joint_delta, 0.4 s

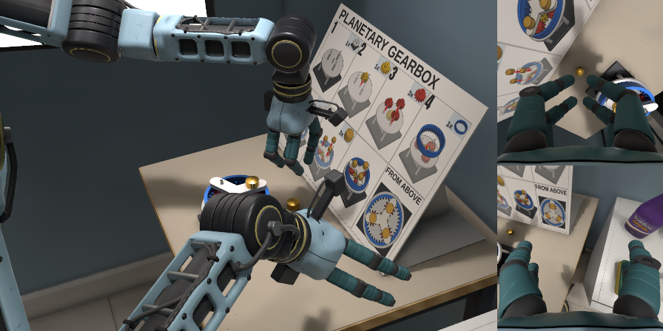R joints -16 49 -6 130 26 -54 116, 474 -263 162, 72 15 -68, 21 -98 0, 112, tips 19 -74 127, 19 75 127, -19 74 127, -19 -74 127. L joints 58 -3 -57 48 42 -91 73, 554 16 107, 1 3 -100, -85 -52 -2, 15, tips 19 16 129, 19 -15 128, -19 -12 128, -19 12 128. Torso joints 768. Base. Camera 116 -762 763, 33 73 -59, 89 -46 -7

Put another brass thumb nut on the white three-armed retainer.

R500500500501501500500500t500500500i500499500m500500500 L449490536456427614884514t500507503i500493503m500489503r500511503 B500500500
